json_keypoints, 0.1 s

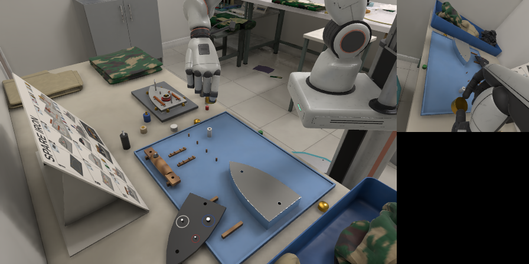R 504 126 98, 0 1 -100, -18 98 1, 15, tips 24 41 155, 25 93 157, 9 62 96, -14 59 86, -31 57 78. Base. Camera 475 902 551, 7 -79 -61, -100 -8 -2
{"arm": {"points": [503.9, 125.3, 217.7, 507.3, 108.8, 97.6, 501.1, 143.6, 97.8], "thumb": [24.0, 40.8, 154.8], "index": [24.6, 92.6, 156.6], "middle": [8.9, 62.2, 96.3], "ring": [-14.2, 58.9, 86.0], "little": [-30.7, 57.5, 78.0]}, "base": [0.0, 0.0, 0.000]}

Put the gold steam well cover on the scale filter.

{"arm": {"points": [550.9, 99.9, 225.0, 552.8, 90.0, 105.0, 549.3, 110.0, 105.0], "thumb": [25.0, 45.8, 152.8], "index": [25.4, 88.2, 154.9], "middle": [8.9, 62.2, 94.8], "ring": [-14.2, 59.4, 84.5], "little": [-29.7, 57.5, 76.5]}}
